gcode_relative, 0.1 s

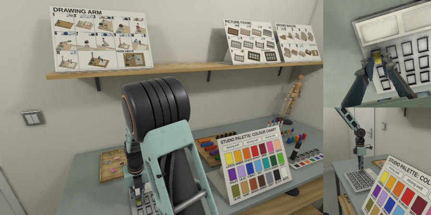R 453 63 38, 0 1 -100, 0 -100 -1, 18. Base. Camera 8 105 667, 87 -30 -39, -33 -95 0

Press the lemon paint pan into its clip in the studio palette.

G91 G1 X-0.5 Y-0.6 Z-1.0 A0.0 B0.0 C0.0 S8.4
